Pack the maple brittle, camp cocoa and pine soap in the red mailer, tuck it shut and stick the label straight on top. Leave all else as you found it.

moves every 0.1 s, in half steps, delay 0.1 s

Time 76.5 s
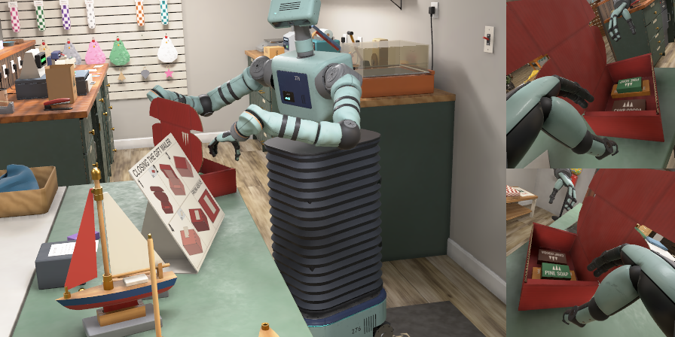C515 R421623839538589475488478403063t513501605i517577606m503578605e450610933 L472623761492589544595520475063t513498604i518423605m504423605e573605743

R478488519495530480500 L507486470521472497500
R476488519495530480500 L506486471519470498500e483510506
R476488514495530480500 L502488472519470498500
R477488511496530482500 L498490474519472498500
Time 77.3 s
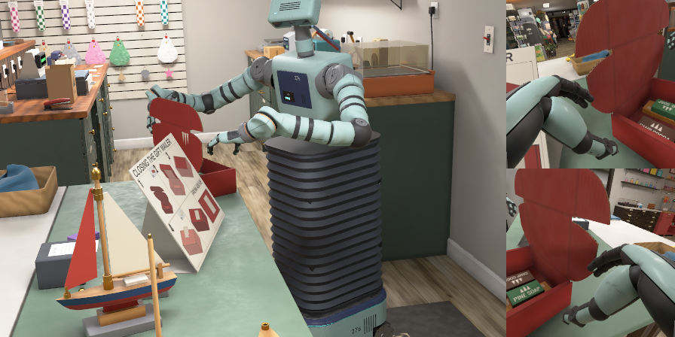C515 R410618841547573450441483421063t513502605i517577606m503578605e452609939 L470618749473574562596516523063t513498604i518423605m504423605e579605742

R477492489496530482500 L481494485519470498500
R482492486496530482500e485508456 L480494487519470498500
R485492483493530481500 L478494491520470499500
R487494477493530481500 L476496496519470498500
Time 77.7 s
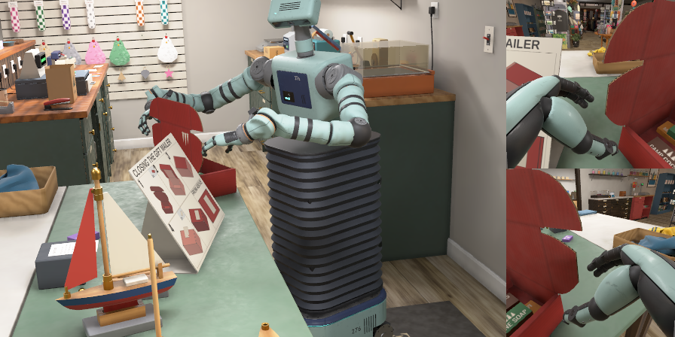C515 R404616837545565438424492436063t513502605i517577606m503578606e451610938 L464616746461565565589508546063t513498604i518423605m504423605e578604742

R489494478496528482500 L479498499517474498500
R493496486496524487500 L485498501514478497500
R497498495497514495500 L494498501508486498500
hold
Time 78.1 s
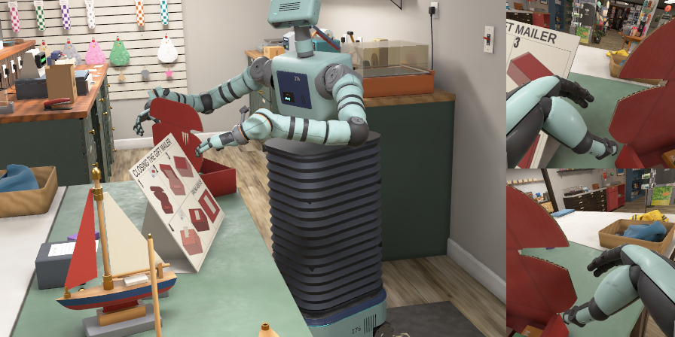C515 R401615832540557428413500451063t513502605i517577606m503578606e451609937 L459616745451558565579499561063t513498604i518423605m504423605e576603741

hold
hold
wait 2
L504500503e451542524
Le441570540
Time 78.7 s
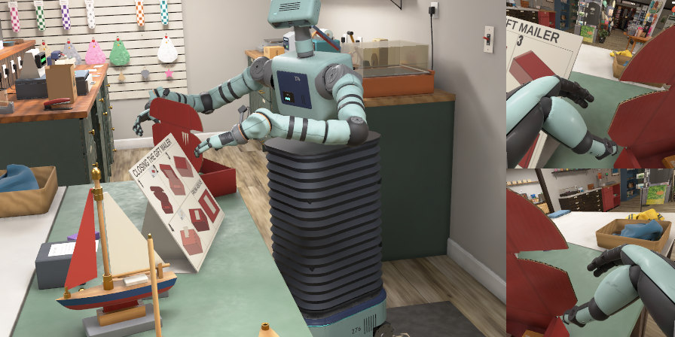C515 R401615832539557428412500452063t513502605i517577606m503578606e451609937 L458616745450558565579499562063t513498604i518423605m504423605e576606743

Le434572548
Le429564550
Le426556554
Le434538543
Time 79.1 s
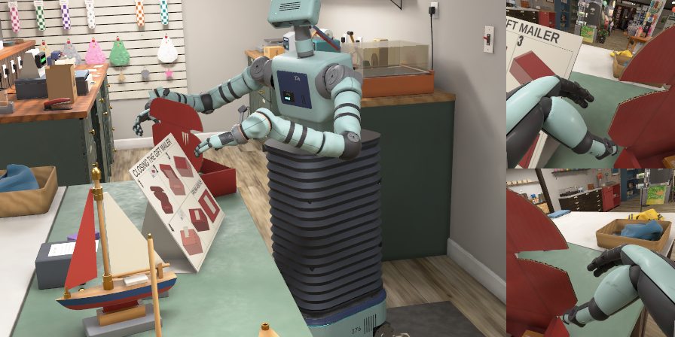C515 R401615832539557428412500452063t513502605i517577606m503578605e451609937 L458616745450558565579499562063t513498604i518423605m504423605e571618749

hold
hold
hold
hold
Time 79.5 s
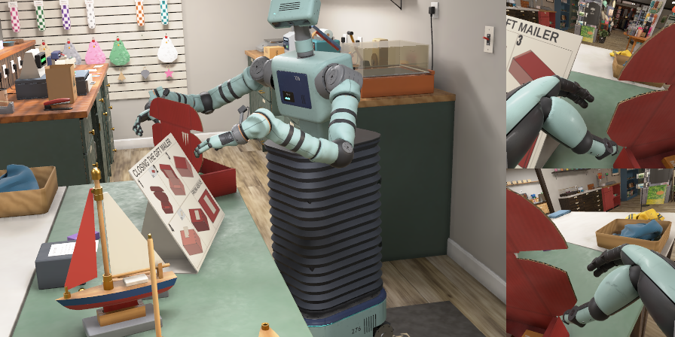C515 R401615832539557428412500452063t513502605i517577606m503578606e451609937 L458616745450558565579499562063t513498604i518423605m504423605e567624754

hold
Re496526446
Re503548429
Re507556419
Re509550413
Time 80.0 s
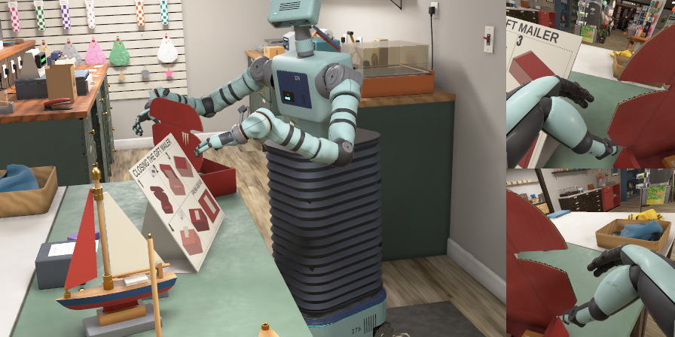C515 R401615832539557428412500452063t513502605i517577606m503578605e452614933 L458616745450558565579499562063t513498604i518423605m504423605e567623754

Re507536419
R503500501
L504500500
hold
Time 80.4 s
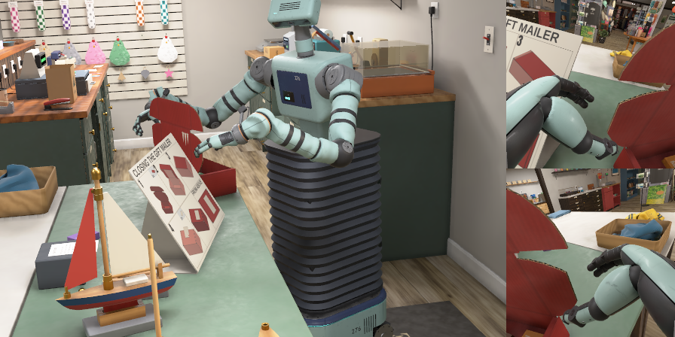C515 R401615832539557428412500452063t513502605i517577606m503578605e456623925 L458616745450558565579499562063t513498604i518423605m504423605e567623754

hold
R513508485t500501500i500499500m500498500 L493508517t500496500i500503500m500503500
R523518469t500507500i500493500m500492500 L483518533t500490500i500508500m500509500
R526522467t500510500i500489500m500488500 L479522539t500486500i500512500m500512500
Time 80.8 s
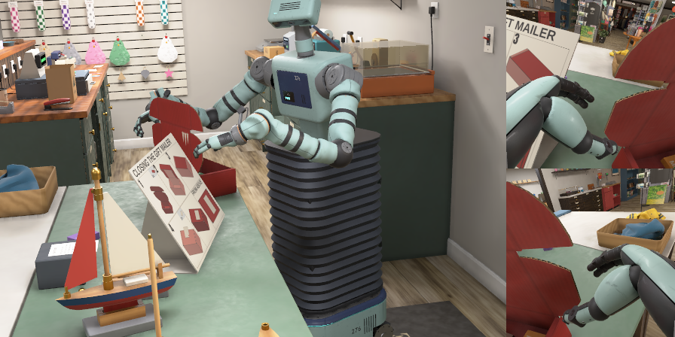C515 R403617829539557428412500452062t513502605i517576606m503577606e457623924 L457617747450558565579499562059t513496604i518424605m504424605e566624755

R524520473t500510500i500489500m500488500 L482522536t500487500i500512500m500512500
R517510485500500500500t500510500i500489500m500488500 L492514524t500489500i500512500m500512500
Rt500510500i500495500m500494500 Lt500497500i500503500m500501500
Rt500508500i500494500m500494500 Lt501486497i500509498m500505499
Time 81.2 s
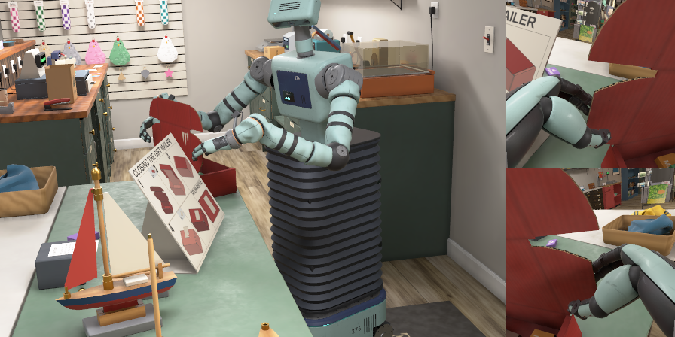C515 R406620824539558428412500452036t513514605i517562606m503562606e458626921 L453621753450558565579499562030t513482604i518439605m504439605e563627758

Rt500506499i500492499m500496499 Lt500499500i500503500m500503500
R501500502t500501500i500497500m500498500 Lt500495499i500506499m500504499
Rt500505499i500496499m500497499 Lt499503501i500499500m500501500
Rt500501500i500498500m500498500 Lt499499501i500504501m500504501
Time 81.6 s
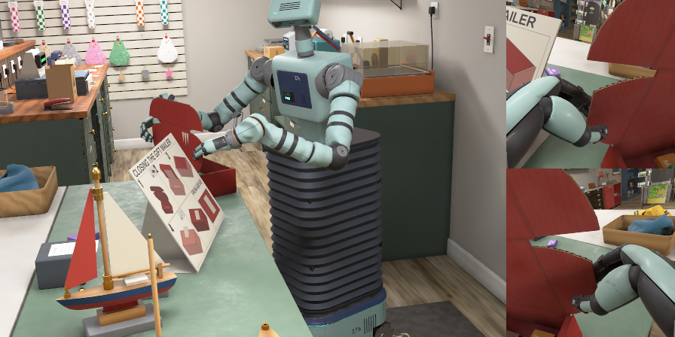C515 R406620824539558428412500452024t513520605i517556605m503558605e458626921 L453621753450558565579499562020t513476604i518444605m504442605e563627758

Rt500505500i500495500m500495500 Li500502501
Lt500497500i500504500m500505500
Rt499504500i500495500m500495500 Lt500496500i500506500m500506500
Rt499505500i500495500m500495500 Lt500495500m500506500
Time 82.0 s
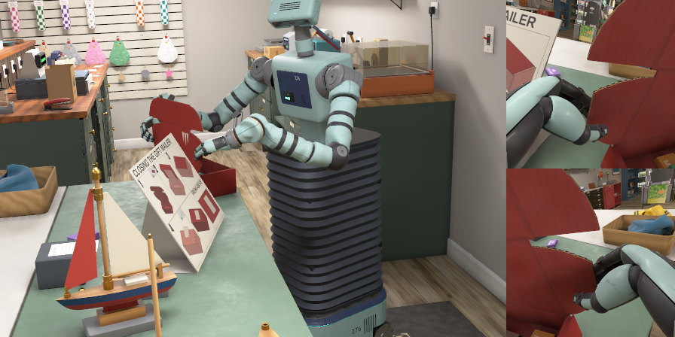C515 R406620824539557428412500452014t513525605i517551605m503552605e458626921 L453621753450558565579499562014t513475604i518448605m504448605e563627758

Rt500505500i500495500m500495500 Li500505500m500505500
Rt500505500i500495500m500495500 Lt500496500i500506500m500506500
Rt500505500i500494500m500495500 Lt500496500i500506500m500506500
Rt500505500i500495500m500495500 Lt500496500i500506499m500506499
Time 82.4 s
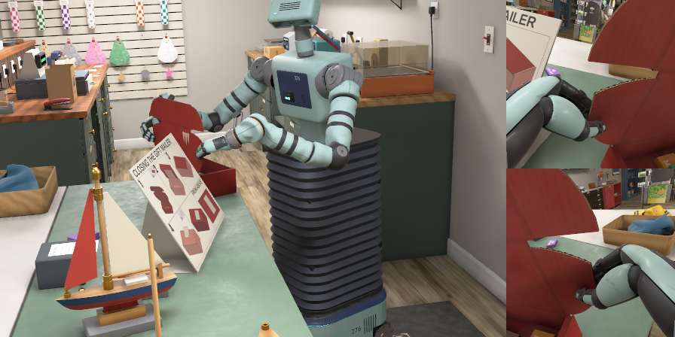C515 R406620824539557428412500452004t513530605i517546606m503547605e458626921 L453621753450558565579499562004t513470604i518454606m504453606e563627758

R506500504500502500500t500505500m500495500 L505500502500496500500t500495500i500504499m500502499
R512500505500512500500t501510497i500493497m501497498 L507500505500486500500t501493498i499506498m500503498
R516502506500524500500t503522489i499484492m501493495e510516475 L512498512500476500500t502480491i498514494m500507496
R521502507500530500500t505533480i498478487m501489492e516524474 L517498516500470500500t504469482i497522488m501512493
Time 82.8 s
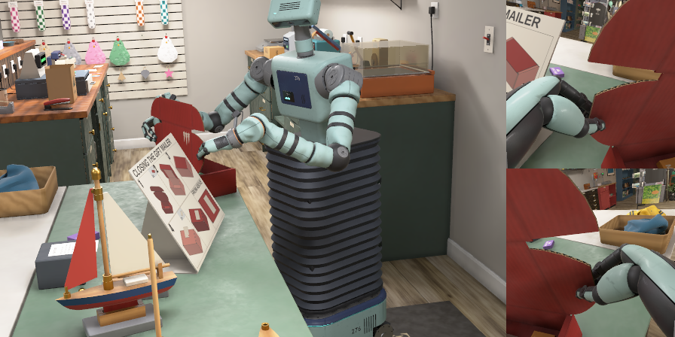C515 R407620825533558425408500460000t513533605i518543605m504545605e461628922 L454621754444558559572499569000t512468604i518458606m504455606e565629760

R524500508500534500500t505533480i498478487m501488493 L516498519500468500500t505468481i497523487m501513493
R523500507500534500500i498477487m501487493 L515500522500466500500t506468481m502514492
R524500504500534500500 L515500522500466500500e471528545
R526502503500534500500 L512502525501466502500i497523487m503515492
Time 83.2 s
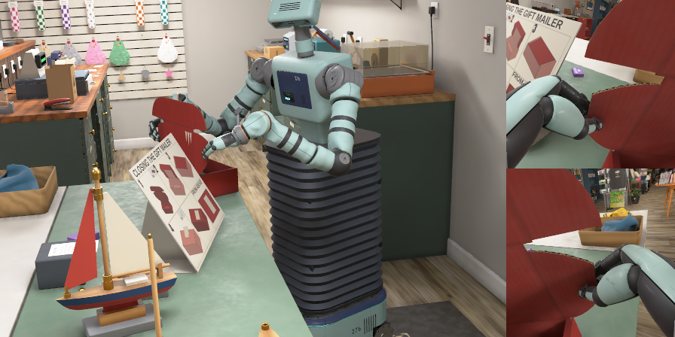C515 R410620826515558420402500481000t511535604i518543605m503545605e466633922 L456621756432558545555499583000t511466604i518459605m503455606e566634765

R529504499499534498500 L510502529501466502500
R530504494499534498500 L509500531500466500500
R530502492500534500500t506530482 L507502532500466500500
R531502491500534500500 L505502533500468500500
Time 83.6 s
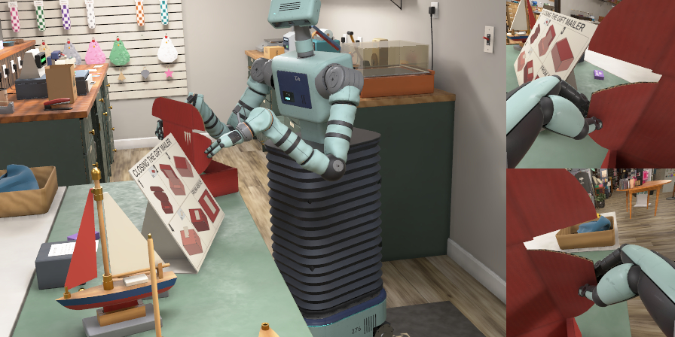C515 R414620827494558419400500508000t512535603i518544606m505546606e474640915 L459621760422558526531500595000t511466603i518458606m502456606e563641777

R533504491500534500500 L505502533500468500500e458502538
R536504487500532500500e519504444 L504502536500466500500e460496524
R538506482500532500500e505496451 L501504539500466500500e459492520
R538506477500532500500e499492447 L497504544500468500500e451490524
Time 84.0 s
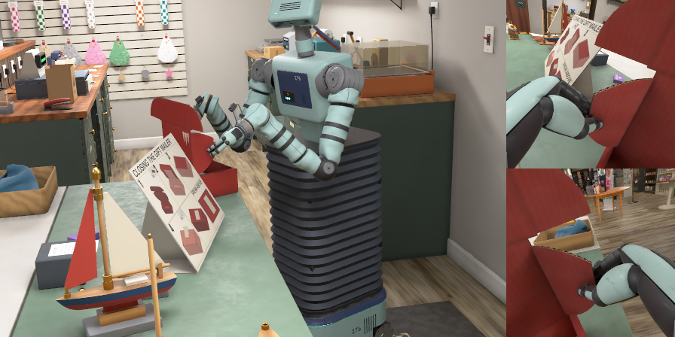C515 R420620826473557423406500533000t513535604i518544606m505544605e484645904 L460621765418557505506500600000t512466604i518457606m502457605e558645789

R539504470500532500500e498488441 L491504546499470498500i497525485m502513492e446488535
R537504462502528499500t505531481i497475485e502486435 L482504549499472498500e441484540
R535504458502520499500 L475504550500478500500e444480527
R526504472500510500500 L484504535500490500500m501510494e459482507
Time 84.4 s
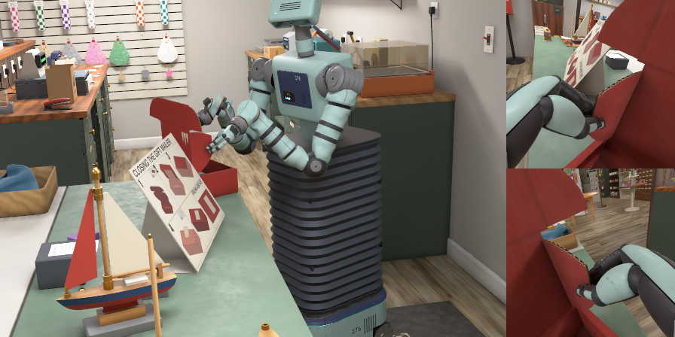C515 R427620821456557431416500554000t516534604i518545606m505544605e488645894 L457621773419557486483500598000t514467604i518457606m504458605e550644799

Le474486493
R510502488500496500500t501531482i497473486
hold
hold
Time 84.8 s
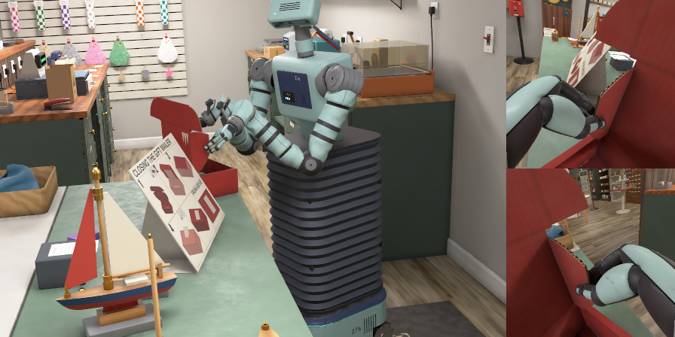C515 R428620819452557434419499558000t516534604i518546607m505544605e491645889 L456621775420557482478500598000t515467604i518455606m502459604e547644802

hold
R501502506499484498500t500521490i498481492m499492496 L505502497502514499500t500477490i498519492m502507497
R492500520499472498500t500505498i500495498m500498499e447492546 L514500484502526499500t500494498i500505498m501502499
R484498526499466498500t500499500i500501500m500501500e433488564 L517498472501534502500t500501500i500499500m500499500e530490410
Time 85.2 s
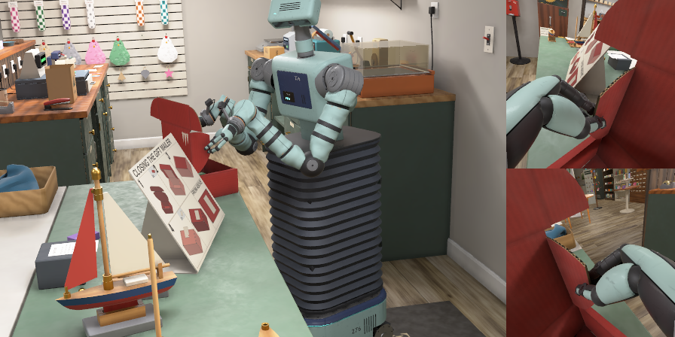C515 R427620820456557431416499554000t516534604i518546607m504544605e490645891 L457621774420558486483500599000t515468604i518456606m502459604e548644800

R480496532497464499500t500499500i500502500m501503500e435482572 L519496466501536502500t500501500i500496501m499498500e536484396
R481494538494464501500t500499500i500503500m501503500e442480582 L527496465500536504500t500500499i500496500m499497500e548480401
R483492542490466503500t500498500i500503500m501503500e448476590 L532494465501534511500t500501499i500493501m499497500e558478409
R481492543487468504500t499493500i500508499m500507500e452472593 L532492465503532514500t500506499i500489499m500491500e563472414
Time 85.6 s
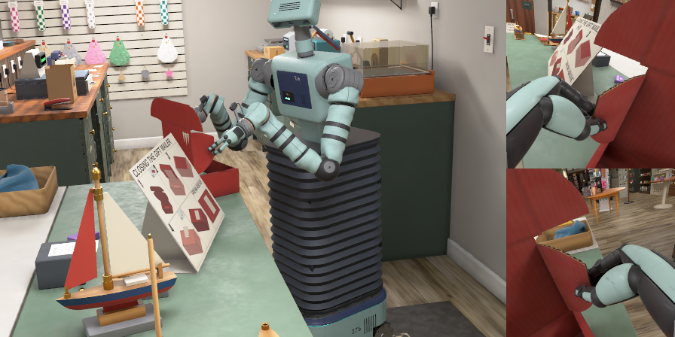C515 R422619828477554419404501527004t516532604i518549606m506547605e479643913 L462620766416554510512500599002t515470604i518455606m501456604e564643780

R475492539482468504500t498488500i499512499m499512500 L526490463503532516500t499512500i500487499m499487500
R457496530481468502500t498483500i500515499m499515500 L506490453506532517500t498516500i500484498m501485500
R443498519481470502500t498485500i500513499m499514500 L489492445507532519500t498515501i500485499m501484501
R440496509480470501500i500508500m499509500 L482494444507530519500t499508501m502488501
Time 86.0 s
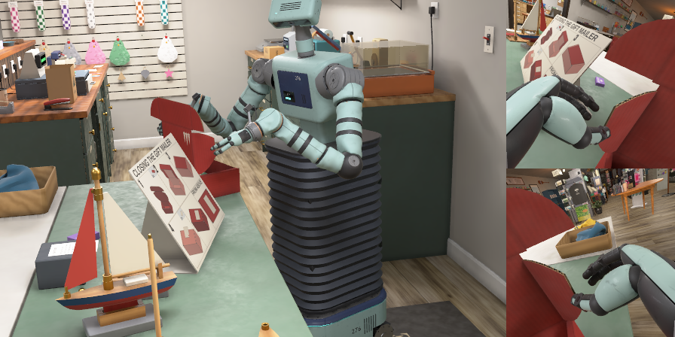C515 R414617833497542410400500504035t514516604i518564605m505562605e472635933 L464617757416543533536499593034t513485604i518437605m501440605e578635765

R449492500480470501500 L479494452509530518500t499503500
R468490484479470499500 L471494476511530517500m502497500
R487494469480470496500 L465496501511530517500
R501496462482470495500 L463498520510530515500
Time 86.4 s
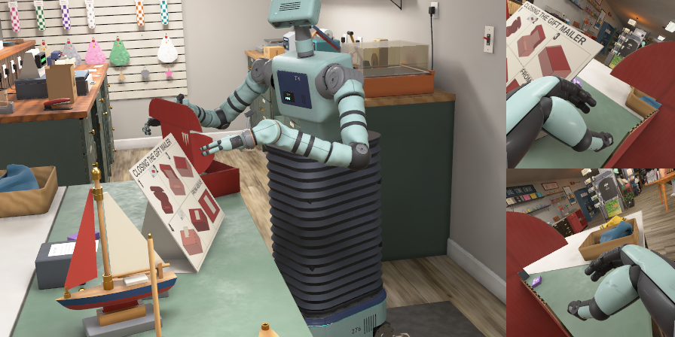C515 R407615830517530406401501483043t513512604i518567606m504567605e464627938 L458615752420531552554499584043t513488604i518433605m503433605e580627756

R507496463483470497500 L470498530511532514500
R513496472485472496500 L483498533512532512500e453432458
R522496476487472495500 L493498526510528511500
R530496479487470495500 L493496528509528509500
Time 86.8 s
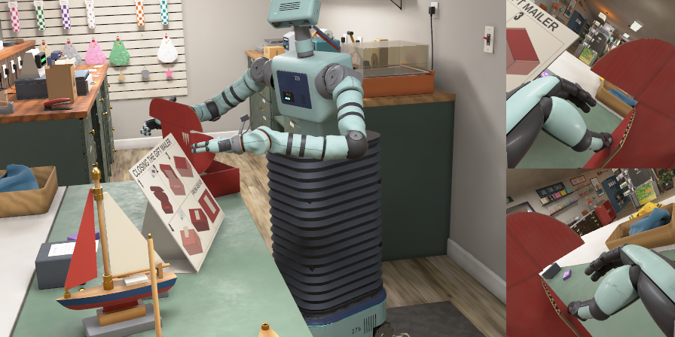C515 R409614822541517410409500459043t513511604i518567606m504567605e456617936 L452614757434516573574499567043t512488604i518433605m504433605e576613746

R532498480486468494500 L492496533511530508500
R527500478487466491500 L489498537513532509500t501501500
R522502476487468491500 L485500534513532509500
R520500477489472492500 L485500529512530507500
